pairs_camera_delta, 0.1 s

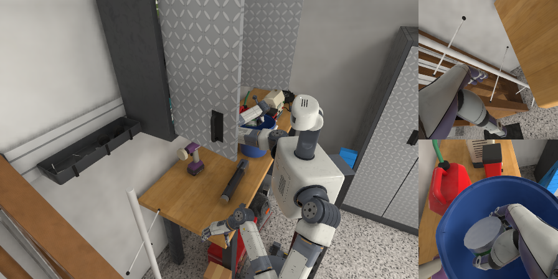R 301 -133 1685, -57 48 66, 72 -8 69, 75, tips 15 1 124, 21 92 125, 4 90 125, -13 87 122, -28 89 109. L 33 482 1107, -10 92 38, 95 21 -24, 96, tips 15 12 123, 21 -106 124, 4 -106 125, -13 -107 122, -28 -104 102. Base. Camera 1117, -3 -82 -57

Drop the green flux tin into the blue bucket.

R: position x=+15 y=+42 z=+42 rotation rx=-5.7 ry=+1.1 rz=-0.9 grip=-14 thumb thumb_x=+2 thumb_y=+33 thumb_z=-3 index index_x=+0 index_y=-20 index_z=-1 middle middle_x=+0 middle_y=-6 middle_z=+0 ring ring_x=+0 ring_y=-6 ring_z=+0 little little_x=+1 little_y=-1 little_z=+0 | L: position x=+0 y=+0 z=+0 | base forward=+0 left=+0 turn_left=+0.0
